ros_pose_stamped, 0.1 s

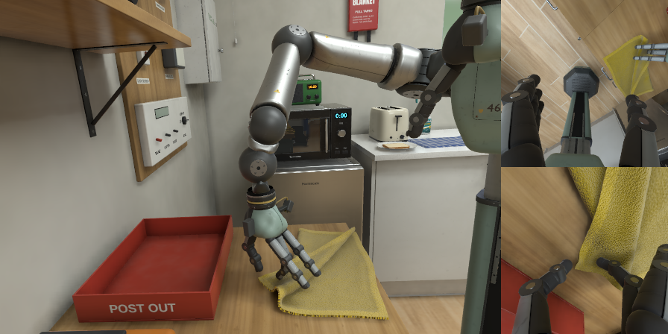R 562 -343 27, -1 5 -100, -14 99 5, 37, tips 0 -28 145, 23 102 129, 0 26 147, -23 102 129. L 485 -16 336, 0 0 -100, 0 -100 0, 126, tips 0 76 145, 23 -74 147, 0 -74 147, -23 -74 147. Camera 970 87 414, -64 -73 -26, -74 67 -7
right_pose: {position: {x: 0.5615, y: -0.3425, z: 0.0273}, orientation: {x: 0.072, y: -0.997, z: -0.024, w: 0.004}}
right_gripper: {position: 0.0368}
right_thumb: {thumb_x: 0.0000, thumb_y: -0.0281, thumb_z: 0.1448}
right_index: {index_x: 0.0230, index_y: 0.1024, index_z: 0.1294}
right_middle: {middle_x: 0.0000, middle_y: 0.0264, middle_z: 0.1469}
right_ring: {ring_x: -0.0230, ring_y: 0.1024, ring_z: 0.1294}
left_pose: {position: {x: 0.4853, y: -0.0162, z: 0.3362}, orientation: {x: -1.000, y: 0.000, z: 0.001, w: 0.001}}
left_gripper: {position: 0.1261}
left_thumb: {thumb_x: 0.0000, thumb_y: 0.0757, thumb_z: 0.1449}
left_index: {index_x: 0.0230, index_y: -0.0740, index_z: 0.1466}
left_middle: {middle_x: 0.0000, middle_y: -0.0740, middle_z: 0.1466}
left_ring: {ring_x: -0.0230, ring_y: -0.0740, ring_z: 0.1466}

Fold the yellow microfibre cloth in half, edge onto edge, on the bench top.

right_pose: {position: {x: 0.5614, y: -0.3420, z: 0.0243}, orientation: {x: 0.072, y: -0.997, z: -0.024, w: 0.004}}
right_gripper: {position: 0.0364}
right_thumb: {thumb_x: 0.0000, thumb_y: -0.0283, thumb_z: 0.1448}
right_index: {index_x: 0.0230, index_y: 0.1023, index_z: 0.1288}
right_middle: {middle_x: 0.0000, middle_y: 0.0269, middle_z: 0.1470}
right_ring: {ring_x: -0.0230, ring_y: 0.1023, ring_z: 0.1288}
left_pose: {position: {x: 0.4856, y: -0.0163, z: 0.3360}, orientation: {x: -1.000, y: 0.000, z: 0.001, w: 0.001}}
